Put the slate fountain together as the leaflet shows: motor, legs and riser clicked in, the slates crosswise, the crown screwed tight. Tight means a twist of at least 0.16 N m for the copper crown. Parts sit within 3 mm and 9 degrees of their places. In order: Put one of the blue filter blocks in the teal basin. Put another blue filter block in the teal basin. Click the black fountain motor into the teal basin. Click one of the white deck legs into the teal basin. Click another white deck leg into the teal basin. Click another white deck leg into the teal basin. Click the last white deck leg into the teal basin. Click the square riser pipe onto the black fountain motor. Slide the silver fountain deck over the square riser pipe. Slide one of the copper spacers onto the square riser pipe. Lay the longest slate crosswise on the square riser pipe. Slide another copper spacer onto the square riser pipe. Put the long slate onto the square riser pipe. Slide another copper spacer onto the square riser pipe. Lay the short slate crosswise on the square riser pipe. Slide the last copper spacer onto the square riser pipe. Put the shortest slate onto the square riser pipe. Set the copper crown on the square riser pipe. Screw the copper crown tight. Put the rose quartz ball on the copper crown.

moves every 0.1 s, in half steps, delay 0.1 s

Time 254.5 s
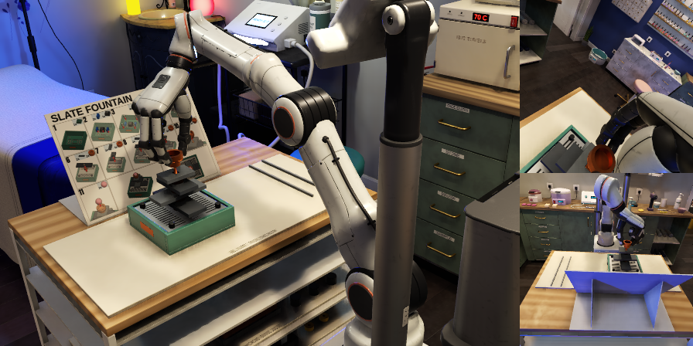C525 R443627562503600496438499421036t521535676i534593678m509592678r486561579l469559572e517590514

R504506497
hold
R503498499
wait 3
R503500499499502502500
R502508501
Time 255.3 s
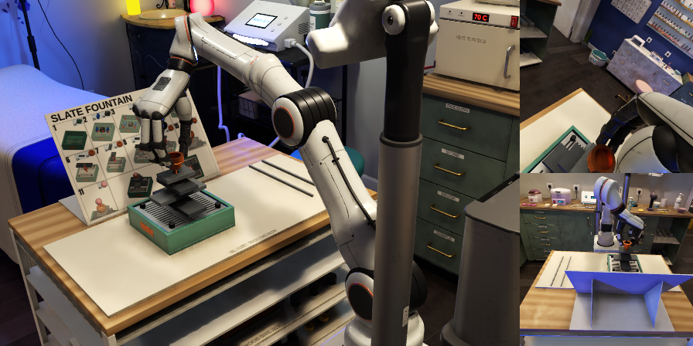C525 R443628561504600495438498421036t521535676i534593678m509592678r486561579l469559572e517590514

R503514499
R503510499
hold
hold
R502504501500514500500t502523494m499488495
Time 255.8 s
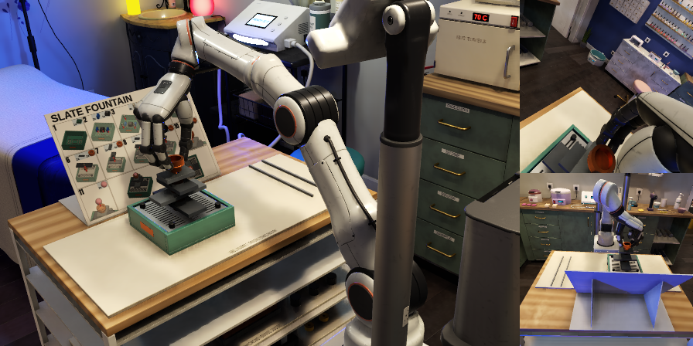C525 R443630561503600494438497422036t521535676i534593678m509592678r486561579l469559572e518589514

R502504501500530500500t502522495i499489497
R504506502500548500500t502520495m499489496
R505506503502564501500i499490497m500490496
R505506503502572501500t501519496
R505506503504578502500t501518496
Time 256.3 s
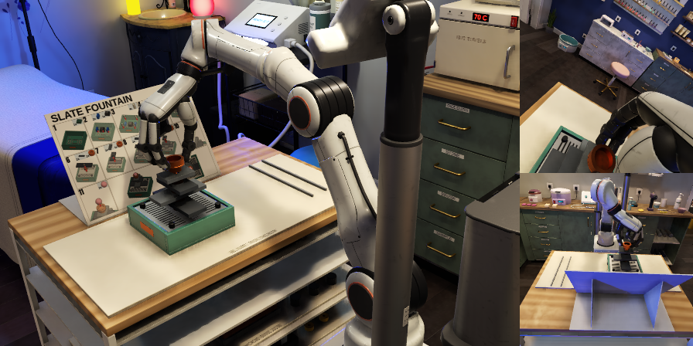C525 R443631562502600493415498447036t521535676i534592678m509591678r486561579l469559572e526582505

R505506503504582502500i498491498m500491497
R506504501504580502500
R504504500504572502500
R504504500504568502500m499491497
R505504498504562502500
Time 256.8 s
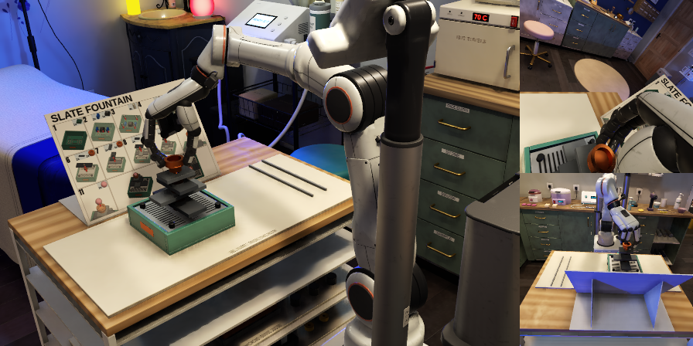C525 R443631562496600493403498524036t521535676i534593678m509592677r486561579l469559572e542572480

R505504498504556500500
R505504498503554499500
R504506500503554499500
R504506500504554497500
R503504499504554497500
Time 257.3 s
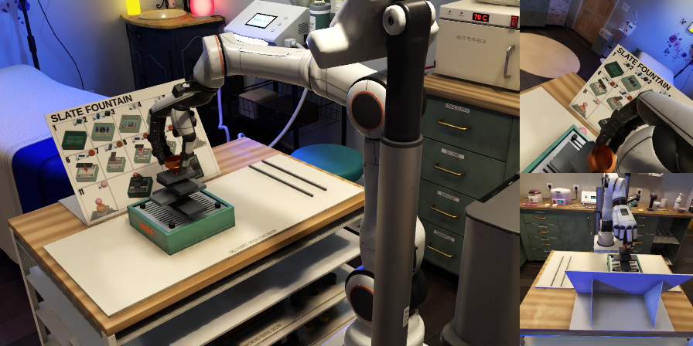C525 R443631562493600496425497566036t521535676i534593678m508592678r486561579l469559572e548571472

R503506499501554498500
R504506500501556498500
R504504500501562498500
R503504499501566498500
R502504501500572496500
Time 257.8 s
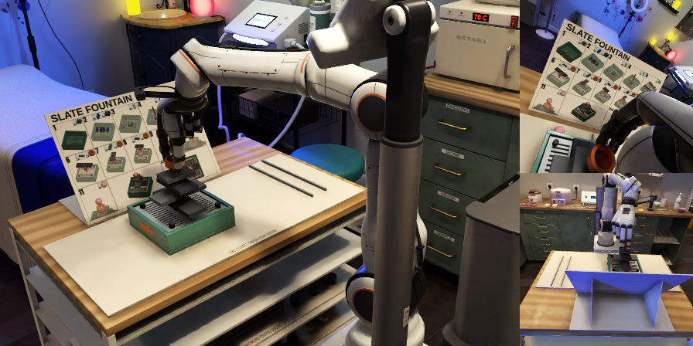C525 R443631563492600501477497597036t522535676i534593678m508592678r486561579l469559572e546571473

R502504501500580496500
R502506501500586496500
R502506501499584497500
R502506501497580496500
R503506499497572496500
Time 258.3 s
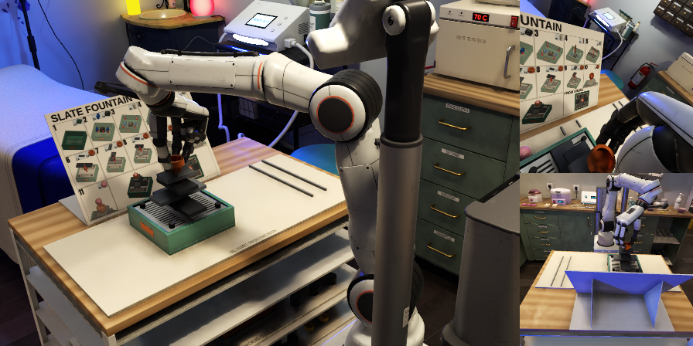C525 R443631563494600506544497590036t521534676i534593678m508591677r486561579l469559572e530574480

R502506501497566496500
R503506499497560496500
R503506499497548496500
R502506501499528497500
hold
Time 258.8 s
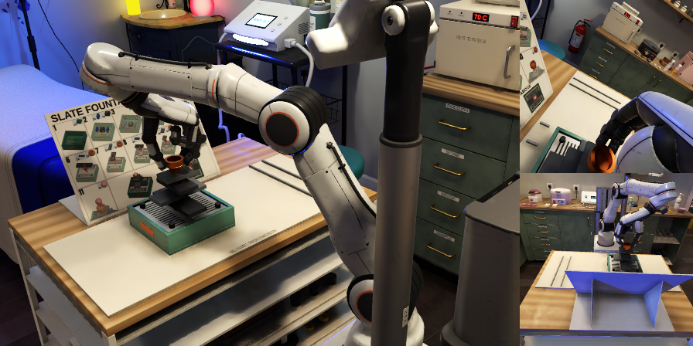C525 R444631563499600508588497548036t521534676i534592678m508591677r486561579l469559572e509584491

hold
Rt502515497i499492498m500493498
R503506499498500499500t501506499i500497499m500497499
Rt500499500i500501500m500501500
hold
Rt500499500i500502500m500502500
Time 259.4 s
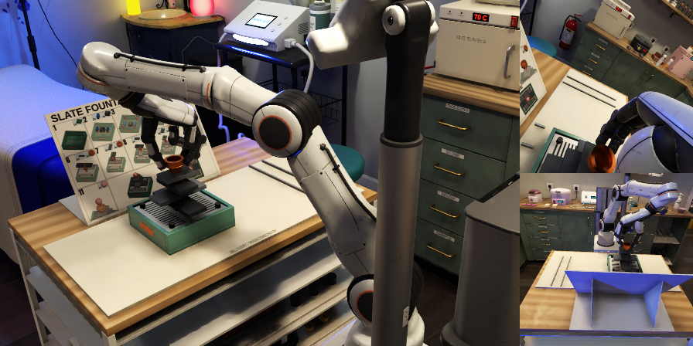C525 R444631563499600507588497547038t521533676i534593678m508592677r486561579l469559572e508584491

Rt500498500i500502500m500502500
Rt500496500i500505500m500505500r500500501l500500501
Ri500506500m500508500r500499502l500499502
Rt500499500m500506500r500497509l501497507
Rt501502500r500498506l502496507
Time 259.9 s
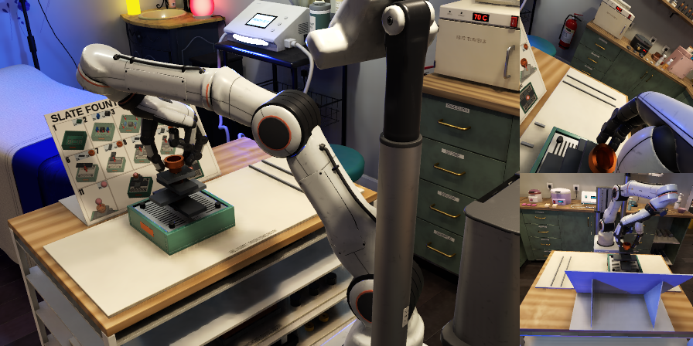C525 R444632563500600507589497546048t521529676i534599678m508598678r486561580l468559573e508584491

Rt501503500r500498509l501498507
R504496502494488499500r500499507l501500505
R500492504487474500500r500498504l500501504
R503492504489458499500r500500502l501500503
R504494502496444500500r500500501
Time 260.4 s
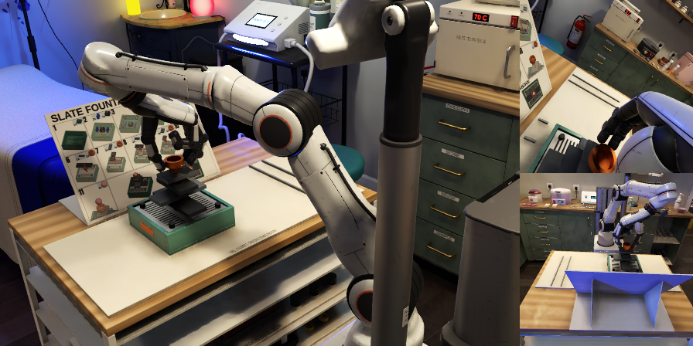C525 R444631563500600501584499555048t521531676i534601678m508601678r486557592l469556583e509584491

R501496498501438503500
R501496498503432504500
R502496496501422503500
R504494497501416503500
R504496497503410504500
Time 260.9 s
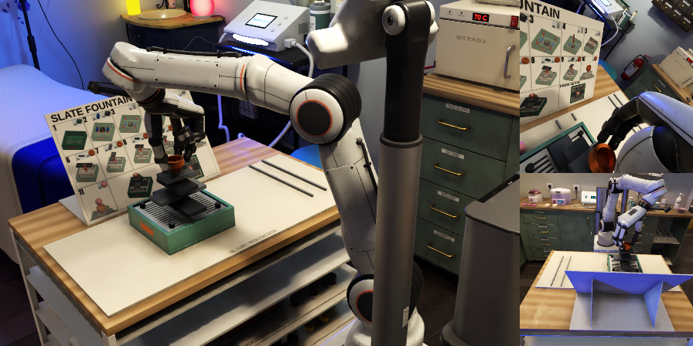C525 R443631563502600498536501593048t522531676i534601678m508601678r486557593l470555585e527575482

R504496497502410505500
R503494499502422505500
R504494500502430505500
R504498497500434504500
R503498499500440504500
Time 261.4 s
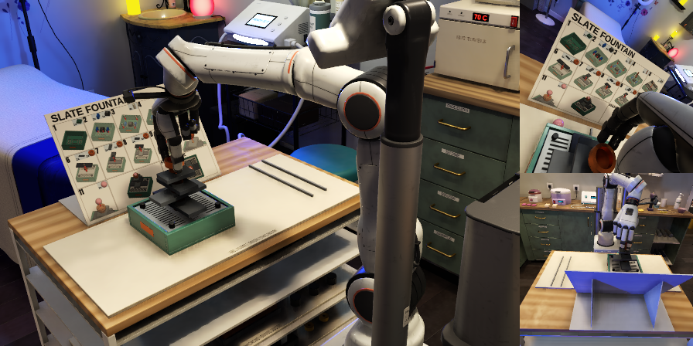C525 R443631562502600499459502591048t522531676i534601678m508601678r486557593l470555585e544571474

R504496502500442504500
R504496500500444504500
R503498499500444504500
R502498501500444504500
R502498501499444502500
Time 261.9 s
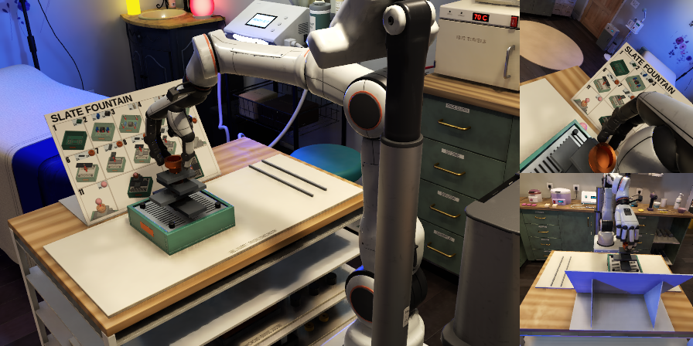C525 R443631562501600500416501555048t522531676i534601678m508601678r486557593l470555585e546571474

R503498499499444502500
R503498499497438501500
R503498499497434501500
R500500500497428501500
R502500501498422499500
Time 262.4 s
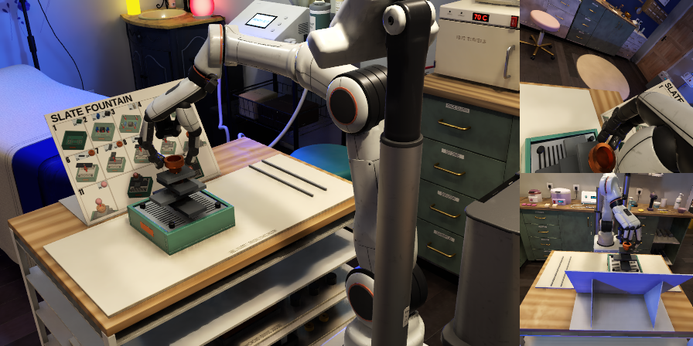C525 R443631561500600501400500500048t522531676i534601678m508601678r486557593l470555585e539572484

R502502501496420498500
R503502499496422498500
R503500499496428498500
R501498498496436498500
R500500500495462497500
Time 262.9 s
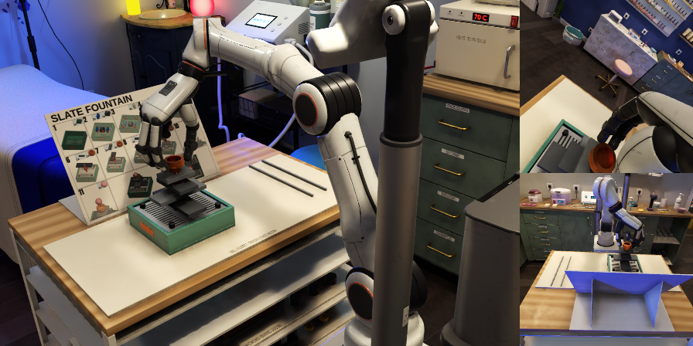C525 R444631562499600502426501433048t522531676i534601678m508601678r486557593l470555585e526581504

hold
hold
hold
hold
Ri500499500
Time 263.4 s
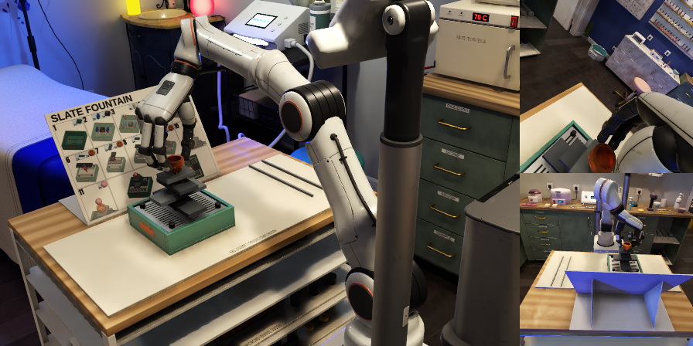C525 R444631562500600500438500422048t522531676i534601678m508601678r486557593l470555585e521586510

Rt500505500i500495500m501496500
hold
Ri499495500m500496500
Rt500499500i500495500m500496500
Ri500499500m500496500
Rt500501500i500499500m500501500
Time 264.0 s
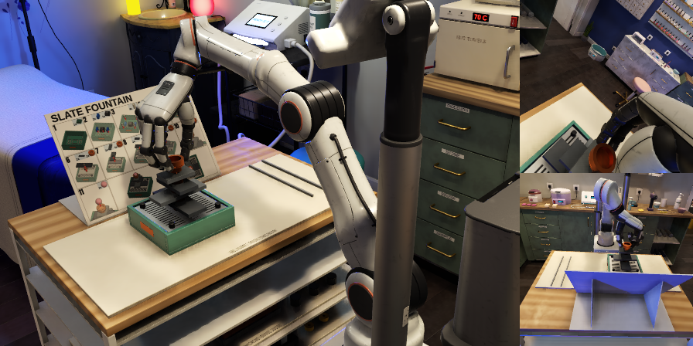C525 R444631562500600500438500422040t522534677i534595678m509596678r486557593l470555585e520586510

Rt500510498i499496499m500499499r500500498l500500498
Rt501516497i499493498m500495498r500500496l501500496
Rt501513497r500500496
Ri499493498r500500496l501501496
R501500498500508500500m499494498r500500496l501501496
R501502498501520498500t501513497i499492498r500501496
